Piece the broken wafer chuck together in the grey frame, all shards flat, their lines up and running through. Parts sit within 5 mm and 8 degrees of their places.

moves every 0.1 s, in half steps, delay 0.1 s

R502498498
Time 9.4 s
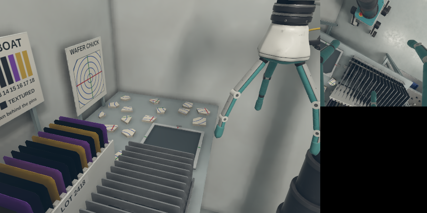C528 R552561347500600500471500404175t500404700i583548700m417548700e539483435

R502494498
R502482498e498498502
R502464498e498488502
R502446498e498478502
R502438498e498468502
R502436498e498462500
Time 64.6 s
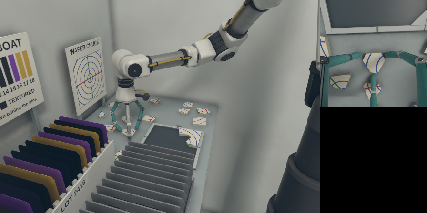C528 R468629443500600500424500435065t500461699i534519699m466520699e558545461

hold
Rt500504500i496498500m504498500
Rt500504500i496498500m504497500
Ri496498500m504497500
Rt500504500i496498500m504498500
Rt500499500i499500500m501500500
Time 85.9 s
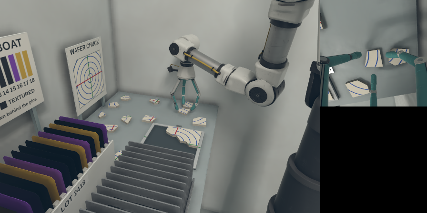C528 R529624489500600500586500550066t500460699i534520700m466520700e585569419

R501522496t500501500i498498499m502499499
R499526496t500506498i492495498m508496498
R500524498500498502500t500502500i499500500m501500500
R500518498
Rt500498501
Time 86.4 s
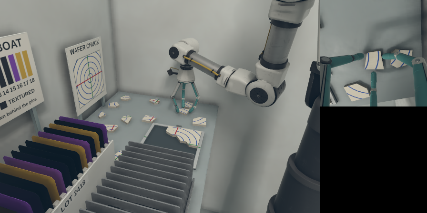C528 R529628489500600500586500550050t500467699i527515699m473516699e585569418

R502504498
Ri501500500
hold
hold
Rt500503500i497498500m502499500
Rt500506500i495497500m504497500
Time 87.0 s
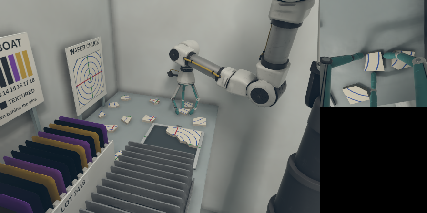C528 R529629489500600500586500551055t500466700i530517700m471517699e586569417

hold
Rt500506500i495497500m504498500
Rt500506500i495497500m504498500
Rt500501500i499500500m504498500
Rt500504499i495497499m504498499
Rt500509497i488493496m510494497
Rt500514496i483490494m515491495
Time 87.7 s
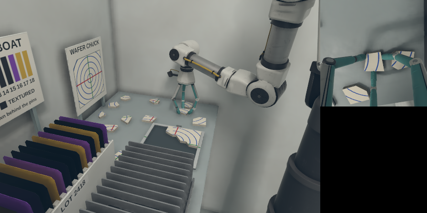C528 R529629489500600500586500551043t500473700i524514700m476514700e586569417

Rt500510497i486492496m512493496
R502494500t500511497i486490495m514492496
R502480498500498500500t500512497i484489495m515491496
R501464496500490500500t500514496i482488494m517491495
R499454482500460500500
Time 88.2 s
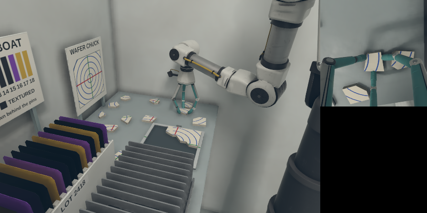C528 R529629489500600500586500551040t500475699i523514699m477513699e586569417

R499452466500426500500i482487494e552484532
R498462448500398500500i483487494e575478537
R498474436500386500500e585472539
R497486430500380500500
R496492426500378500500
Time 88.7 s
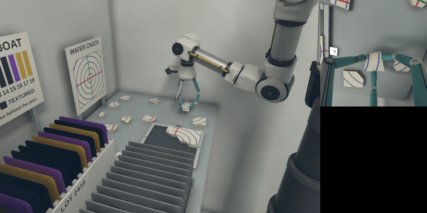C528 R528621482500600500553500585039t500475699i523514699m477514699e596567422

R496496426498376500500
R498498425498376500500
R496498426498376500500
R496500426498378500500e554446570
R496498426498378500500
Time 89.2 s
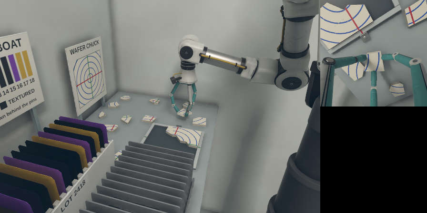C528 R527620470500600501479499598039t500475699i523514699m477514699e611559431

R496498426498378500500
R496498426498378500500
R496498426498376500500
R498498425498376500500
R498498425498376498500
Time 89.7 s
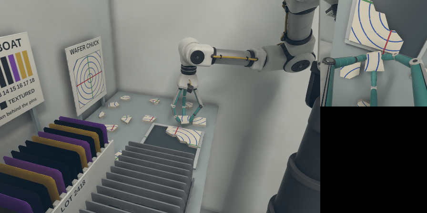C528 R526620454499600501409499542039t500475699i523514699m477514699e618548446

R498498425498378498500
R496498426498378500500
R496498426498378500500
R496500426500378500500
R496498426500376500500
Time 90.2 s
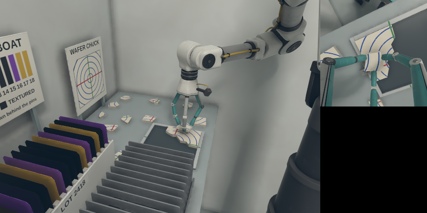C528 R525620440500600500409500459039t500475699i523514699m477514699e613536463

R496498428500376500500
R496498428498378498500
R496498426498378498500e400456557
R496500428498378498500e396462545
R497502430498380500500e398470533
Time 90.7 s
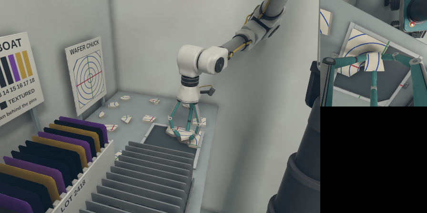C528 R524620426500600500470500404039t500475699i523514699m477514699e596526477

R498506438500392500500e410480523
R498510448500406500500t500513497m517490494e427490512
R500514465500430500500
R499516482498452500500
R501512492498472500500
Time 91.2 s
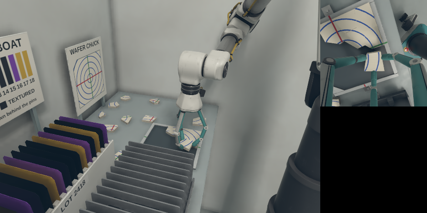C528 R523622414500600500540500409039t500475699i524513699m478514699e579524480

hold
hold
hold
Rm515490495
hold
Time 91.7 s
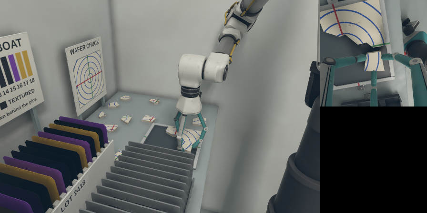C528 R523624413500600499551500414039t500475699i524513699m478513699e577523481

hold
R502502498
R500508498
R500516498502502500500
R499522496
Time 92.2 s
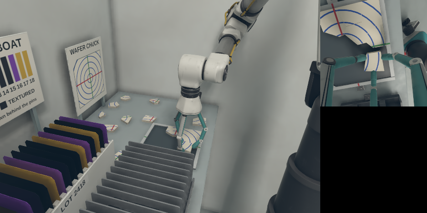C528 R523625413500600499551500414039t500475699i523513699m478513699e577523481

R501520496
R502514498
hold
hold
R502500498
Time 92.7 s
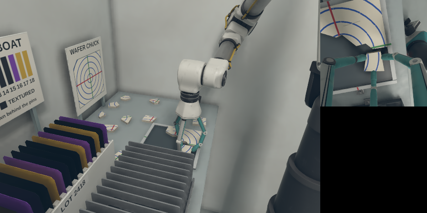C528 R523628413500600500551500414039t500475699i523513699m478513699e578526479

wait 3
Rt500510498i486490496m512493497
Rt500503499i495497499m504498499
Rt500499500i501500500m499500500
Rt500499500i501501500m499501500
Rt500499500i502501500m499501500
Rt500498500i502501500m498501500
Rt500496500i503502500m497502500
Rt500497500m498501500
